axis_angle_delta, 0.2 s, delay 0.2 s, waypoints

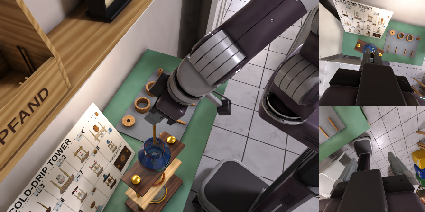R 335 -240 334, 0 0 -100, 0 -100 0, 94. L 257 519 511, 43 15 -89, 33 -94 0, 13. Base. Camera 35 754 959, 41 -46 -79, -74 -67 1

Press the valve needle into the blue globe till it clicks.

right position: 0.1 -0.1 0.0
left position: -0.1 0.1 -0.6; rotation: -0.25 -0.13 0.96 0.4; gripper: 0.7
base: 0.0 -0.1 -0.1
